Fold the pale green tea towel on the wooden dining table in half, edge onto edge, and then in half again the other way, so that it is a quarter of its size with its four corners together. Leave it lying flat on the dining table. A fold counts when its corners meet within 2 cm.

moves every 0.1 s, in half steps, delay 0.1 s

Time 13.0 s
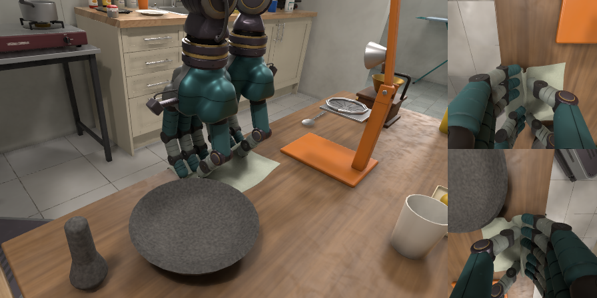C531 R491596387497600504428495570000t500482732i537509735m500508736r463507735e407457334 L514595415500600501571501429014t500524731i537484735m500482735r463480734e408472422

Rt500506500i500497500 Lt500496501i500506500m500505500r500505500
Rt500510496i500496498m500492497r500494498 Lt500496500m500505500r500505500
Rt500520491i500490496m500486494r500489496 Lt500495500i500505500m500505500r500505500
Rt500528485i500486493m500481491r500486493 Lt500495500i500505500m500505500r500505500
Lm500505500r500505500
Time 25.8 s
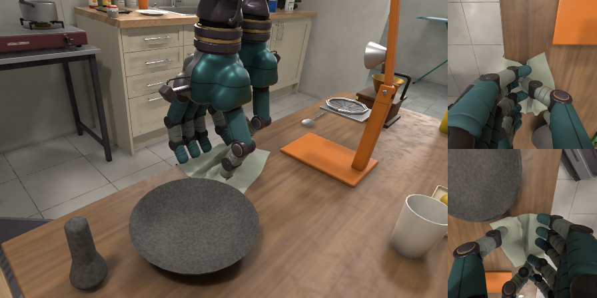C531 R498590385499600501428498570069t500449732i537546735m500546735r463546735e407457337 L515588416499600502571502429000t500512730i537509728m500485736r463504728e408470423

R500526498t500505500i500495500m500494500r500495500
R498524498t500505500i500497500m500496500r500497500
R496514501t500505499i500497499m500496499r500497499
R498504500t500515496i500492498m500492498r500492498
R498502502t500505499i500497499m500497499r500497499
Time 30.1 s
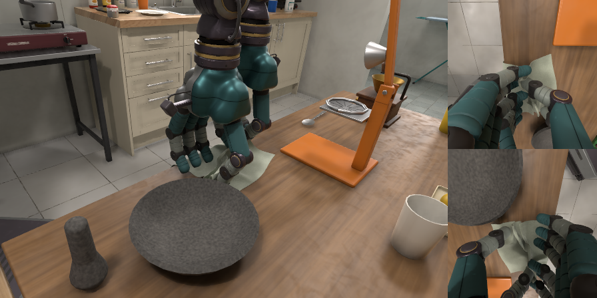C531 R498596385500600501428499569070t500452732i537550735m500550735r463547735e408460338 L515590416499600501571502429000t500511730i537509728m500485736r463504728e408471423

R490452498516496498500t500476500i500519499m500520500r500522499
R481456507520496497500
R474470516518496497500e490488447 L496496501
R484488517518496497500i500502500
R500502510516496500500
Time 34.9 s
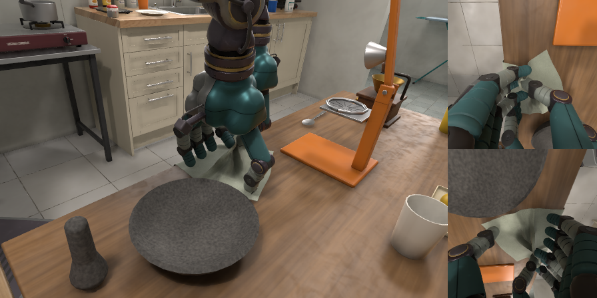C531 R506594385504598519425490565121t500424732i537573735m500573735r463573735e407465326 L515590416499600502571502429000t500511730i537509728m500485736r463504728e408471423

R496468501t500509500i500491500m500491499r500491500
R486460500494496501500t500512500i500488500m500489500r500488500
R472464502488492502500t500512500i500488500m500488500r500488500
R467476509486492502500t500512500i500488500m500488500r500488500
R469486511484492502500t500512500i500488500m500488500r500488500
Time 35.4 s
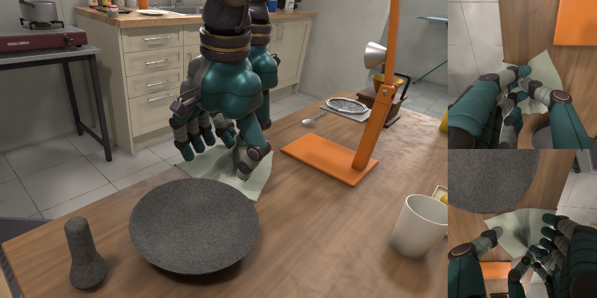C531 R502588385503599515422493563097t500435732i537560735m500561734r463560735e406459326 L515590416499600502571502429000t500511730i537509728m500485736r463504728e408471423

R472494513484490502500t500512500i500488500m500488500r500488500
R475496510484492502500t500512500i500488500m500488500r500488500
R481500507488494502500t500512500i500495500m500495500r500495500
R489502506492496501500t500505500i500495500m500495500r500494500
R494504501t500505500i500496500m500496500r500497500
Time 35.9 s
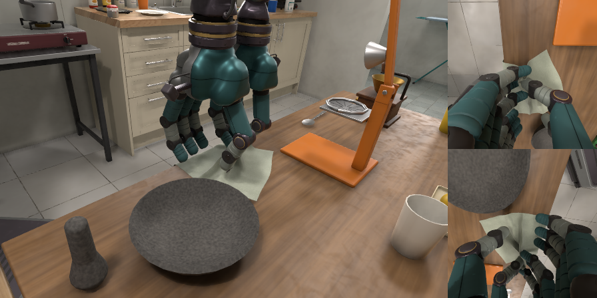C531 R496587387501600503418500558065t500452732i537545735m500546735r463545735e406453334 L515590416499600502571502429000t500511730i537509728m500485736r463504728e408471423

R498502500t500506498i500496499m500496499r500496499
Rt500502500i500498500m500498500r500499500
Rt500506499i500497500m500497500r500497500
Rt500499500i500500501m500500501r500500501
Rt500499500i500501500
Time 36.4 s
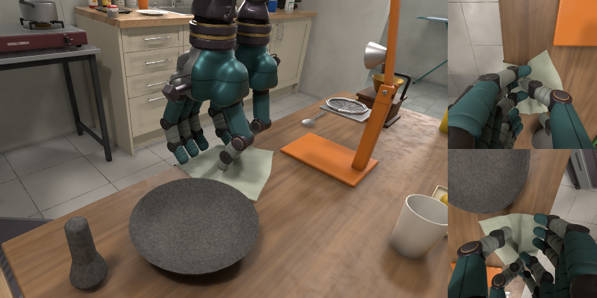C531 R496588387501600502418500557055t500458731i537540735m500541734r463540735e406454335 L515590416499600501571502429000t500511730i537509728m500485736r463504728e408471423

Rt500498501i500501500m500501500r500501500
R498498500
R498510500
R498528500
R498536498
R498530500
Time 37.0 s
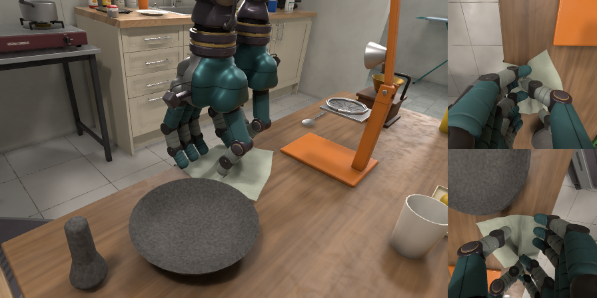C531 R496593387500600501418499557058t500456732i537541735m500542735r463541735e407456336 L515590416499600502571502429000t500511730i537509728m500485736r463504728e408471423

R498516500
R498504500
R496502501
hold
hold
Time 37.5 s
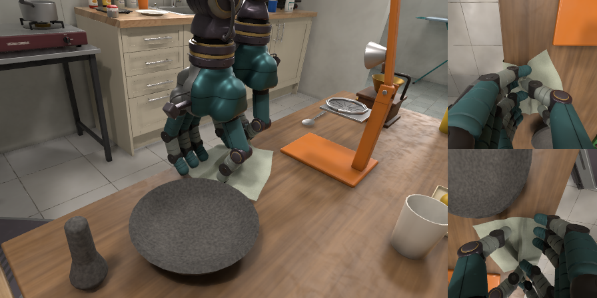C531 R496596387501600501418500558057t500456732i537541735m500542735r463541735e407459336 L515590416499600502571502429000t500511730i537509728m500485736r463504728e408471423

hold
hold
hold
Rt500505500i500495500m500495500r500494500
R496504501
Rt500505500i500495500m500495500
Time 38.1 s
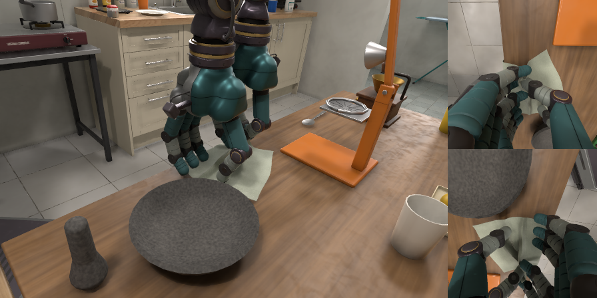C531 R497596387501600501418500558053t500458732i537539735m500539735r463538735e407459336 L515590416499600502571502429000t500511730i537509728m500485736r463504728e408471423

Rt500505500i500495500m500495500r500494500
Rt500505500i500495500m500495500r500495500
Rt500505500i500495500m500495500r500495500
R496504499t500505500i500495500m500495500r500495500
Rt500504500i500495500m500495500r500495500
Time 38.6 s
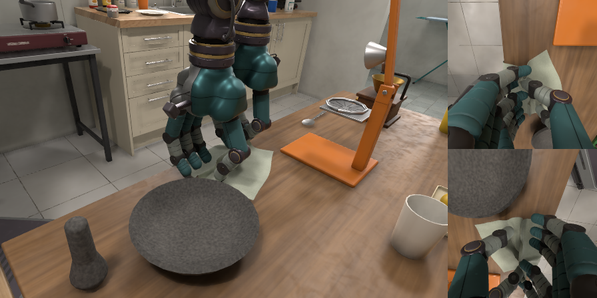C531 R497596387501600501418500558040t500464732i537533734m500532735r463531735e407459337 L515590416499600502571502429000t500511730i537509728m500485736r463504728e408471423

Rt500504500i500495500m500495500r500495500
Rt500504500i500495500m500495500r500495500
R496504499502500502500t500504500i500495500m500495500r500495500
Rt500504500i500495500m500495500r500495500
Rt500504501i500495500m500495500r500494500
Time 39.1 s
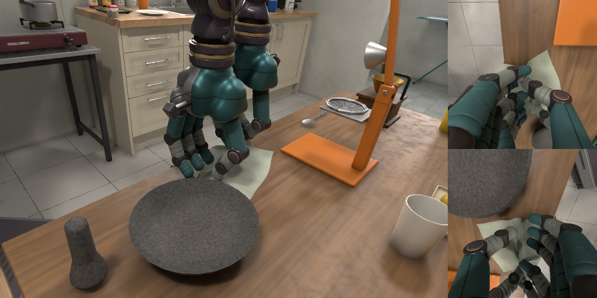C531 R497596387501600502418500558027t500469731i537526734m500525735r463523735e407459336 L515590416499600501571502429000t500511730i537509728m500485736r463504728e408471423

R496504501t500504501i500495500m500495500r500495500
Rt500504500i500495500m500495500r500494500
Rt500505500i500495500m500495500r500494500
R494504501501498504500t500505500i500495500m500495500r500494500
Ri500495500m500495500r500494500
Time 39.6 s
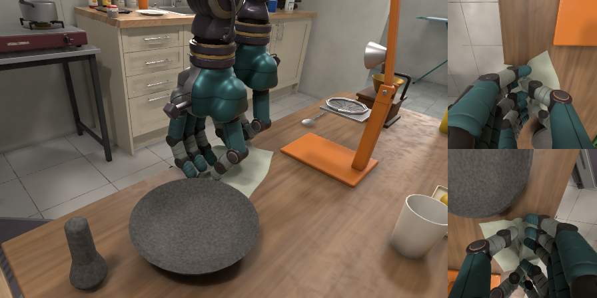C531 R497596387501600502418500558014t500475732i537519734m500518735r463514735e407459336 L515590416499600502571502429000t500511730i537509728m500485736r463504728e408471423

Rt500504500i500495500m500495500r500494500
Rt500504501i500495500m500495500r500494500
Ri500495500m500495500r500495500
Rt500500501i500495500m500494500
Rt500498500i500495500m500494500
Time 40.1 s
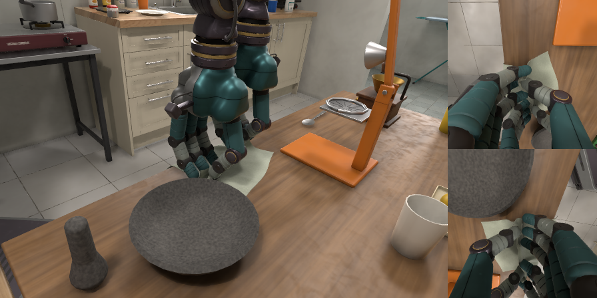C531 R497596387500600501418499557002t500480732i537512735m500511735r463506735e408460336 L515590416499600502571502429000t500511730i537509728m500485736r463504728e408471423

Ri500495500
Rt500501500i500500499m500498499r500499499
Rt500512496i500496498m500494497r500494497
Rt500522491i500492496m500489495r500489495
Rt500529486i500488494m500484492r500486493
Rt500527487r500490495
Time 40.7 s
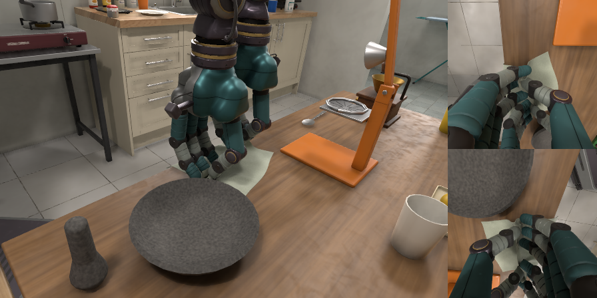C531 R497596387500600502418499557000t500481731i537505733m500509735r463500732e408460336 L515590416499600502571502429000t500511730i537509728m500485736r463504728e408471423

hold
R494504501i500498500
Rr500499500
hold
hold
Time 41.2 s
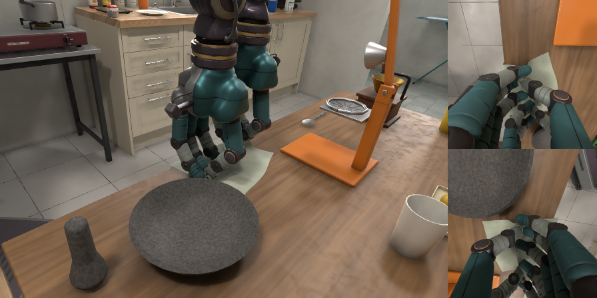C531 R497596387500600502418499557000t500485730i537495729m500512735r463492728e408460336 L515590416499600502571502429000t500511730i537509728m500485736r463504728e408471423

hold
hold
Rt500524488
hold
hold
hold
Lm500523491
hold
Rm500479492
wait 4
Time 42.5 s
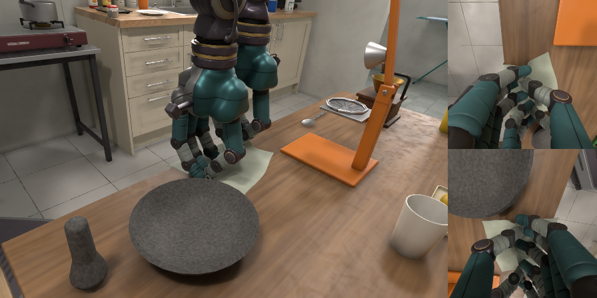C531 R497596387500600502418498557000t500485730i537495729m500513735r463492729e408460336 L515590416499600502571502429000t500511729i537509728m500485736r463504728e408471423

hold
hold
hold
hold
hold
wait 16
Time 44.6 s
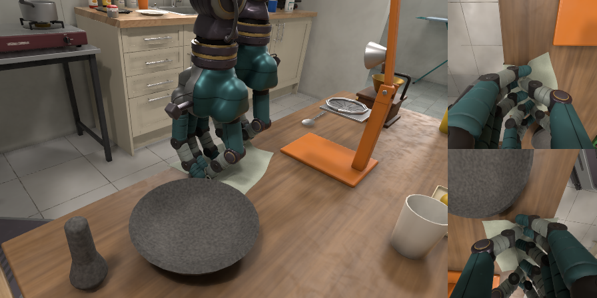C531 R497596387500600502418498557000t500485730i537495729m500513735r463492729e408460336 L515590416499600502571502429000t500511729i537509728m500485736r463504728e408471423

R496502501
R496500501
R494498501
hold
R496500501
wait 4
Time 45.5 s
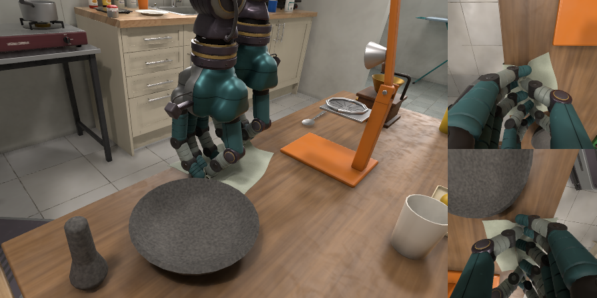C531 R496596387499600502418498557000t500486730i537495729m500513736r463492729e408460336 L515590416499600502571502429000t500511729i537509728m500485736r463504728e408471423

hold
hold
R496492501
R496484501
R496474501500504498500 L494494501
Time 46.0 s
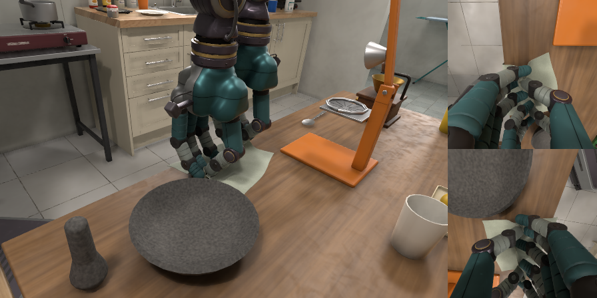C531 R496595387499600502418498557000t500487730i537495729m500514736r463492729e408460336 L515590416499600502571502429000t500511729i537509728m500485736r463504728e408471423

R492468501500506500500m500477491 L494490501
R490464502500508500500 L496482501
R488462504500508500500i500499500 L496474501
R488460504500510500500t500521489 L496468501
R488458504500510500500 L496466501
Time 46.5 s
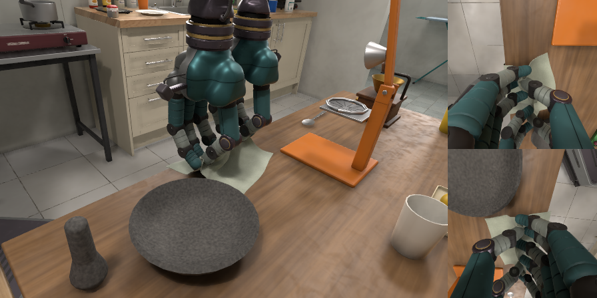C531 R495587388501600502422499562000t500489729i537495729m500515737r463491728e406453335 L515586416499600501571501429000t500511729i537509728m500485736r463504728e408469423

R490466504500508502500 L496468501
R492474501500506502500 L494474501
R494486501 L494486501
hold
R498496500
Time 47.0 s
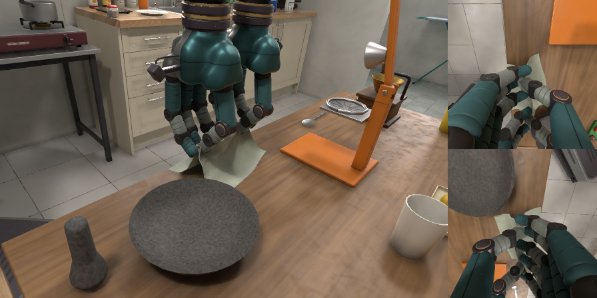C531 R493581388501600502426499567000t500489729i537494729m500515737r463491729e404447334 L515581416499600501571501429000t500511729i537509728m500485736r463504728e407464423

hold
hold
R498496498
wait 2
R498502500t500513493i500507502m500483493r500506502
R498508500t500483502i500524506m500513499r500530507e506524501
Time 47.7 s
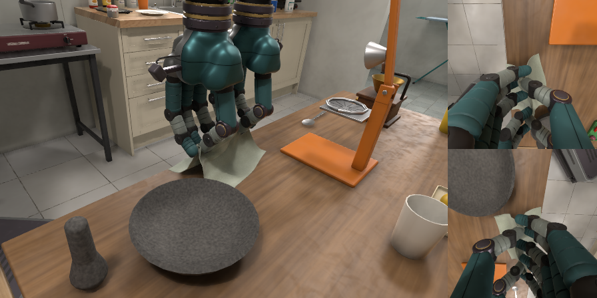C531 R493581388500600502425499567000t500489729i537494729m500515737r463491729e404447334 L515581416499600501571502429000t500511729i537509728m500485736r463504728e407465423

R498510498t500449504i500561508m500537500r500563508e506524497
R498510498504500497500t500438503i500566504m500548499r500566504
R500508498506500497500t500452501i500547500r500546500
R501506496508500499500t500473499i500526498m500526498r500526498
R501504496508500499500i500512498m500516498r500513498 L496496501
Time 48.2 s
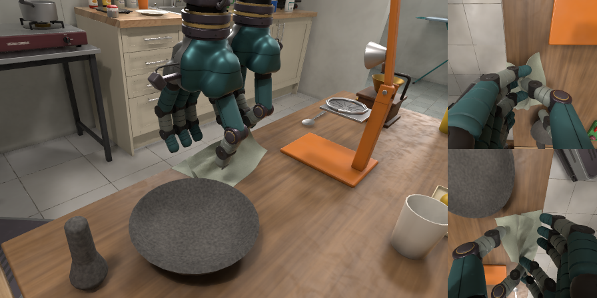C531 R493584388501600504425498567093t500436733i537561736m500558736r463560736e404449332 L515581416499600502571502429000t500511729i537509728m500484737r463504728e407465423

R499502496510500498500i500507499m500510499
R499496504512500498500
R499494506512500498500
R501500508514498498500r500501500
R503510504514498498500
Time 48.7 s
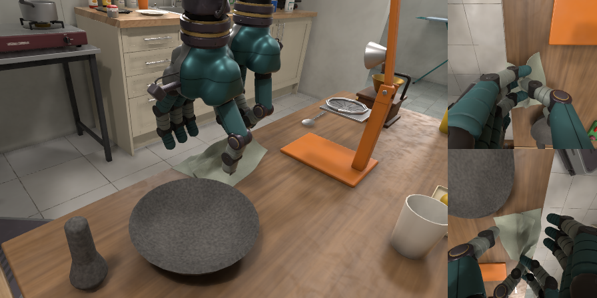C531 R494585389502599513425493566120t500425732i537573734m500573735r463572734e404450325 L515581416499600502571502429000t500511729i537509728m500484737r463504728e407465423

R502518502510500498500
R501524504
R499524506
R499524504
R498518502
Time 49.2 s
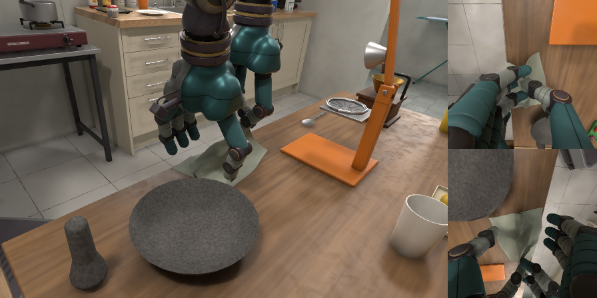C531 R495591390502598520425489565120t500425732i537573734m500573735r463573734e405456322 L515581416499600502571502429000t500511729i537509728m500484737r463504728e407465423

R496512503 Lt500479489
R498504500
hold
R503500495
R511500490
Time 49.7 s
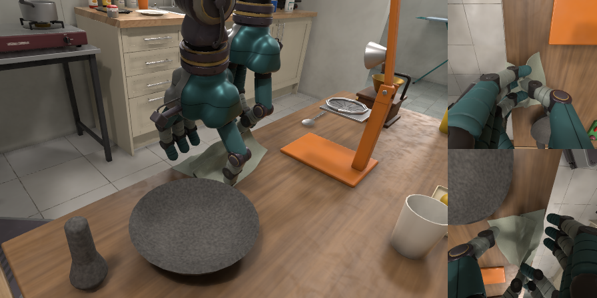C531 R495594390503598520425489565120t500425732i537573734m500573735r463573734e405457322 L515581416499600502571502429000t500510729i537509728m500484737r463504728e407465423

R518500483t500499499
R525500478
R531500475t500498499
R531500477t500497500
R531500481
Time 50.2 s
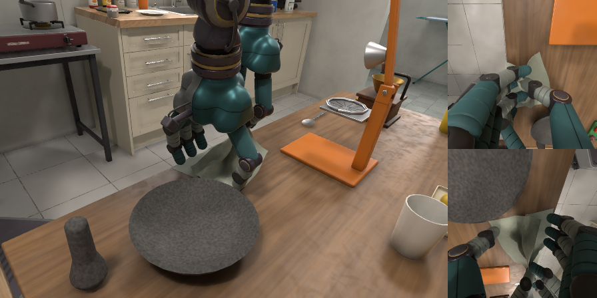C531 R501594386503598520425489565119t500426731i537573734m500573735r463573734e406462323 L515581416499600501571502429000t500510729i537509728m500484737r463504728e407465423

R532500485
R530500487
R527500490t500497501
R517500493
R510500496
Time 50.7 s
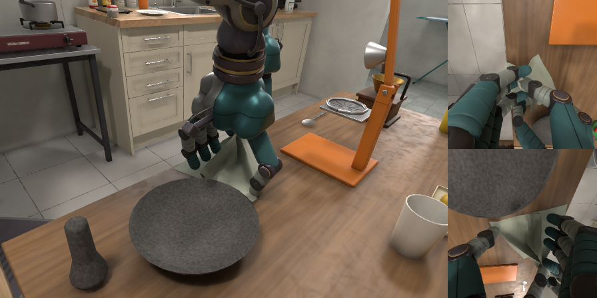C531 R509594382502598520425489565120t500425731i537573734m500573735r463573734e408470327 L515581416499600501571501429000t500510729i537509728m500484737r463504728e407465423

Rt500497500
hold
hold
hold
hold
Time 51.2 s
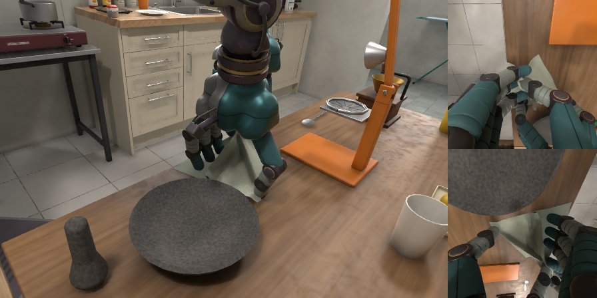C531 R511594382503598519425490565121t500424732i537573734m500573735r463573734e408470328 L515581416499600502571502429000t500510729i537509728m500484737r463504728e407465423

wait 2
R498482498t500503500i500495500m500495500r500495500
R494464499t500509500i500490500m500490500r500490500
R482448503496494501500t500512500i500488500m500488500r500488500
R468448505492490501500t500511500i500488500m500488500r500488500
R465460511490488502500t500511500i500488500m500488500r500488500
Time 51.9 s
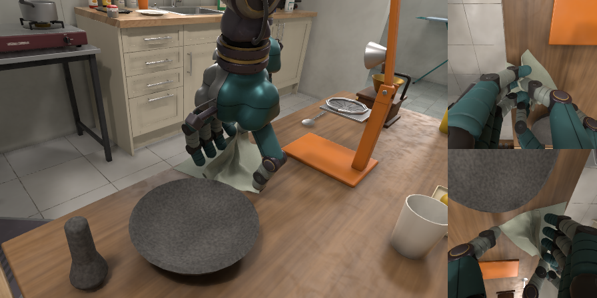C531 R510589381503598519424490564106t500431732i537565734m500564735r463564734e408465327 L515581416499600502571502429000t500510729i537509728m500484737r463504728e407465423

R468478513490488502500t500512500i500488500m500488500r500488500
R470492517490488502500t500512500i500488500m500488500r500488500
R474498514490490502500t500512500i500488500m500488500r500488500
R481500509492492501500t500512500i500488500m500488500r500488500
R487502506494494503500t500512500i500495500m500495500r500495500
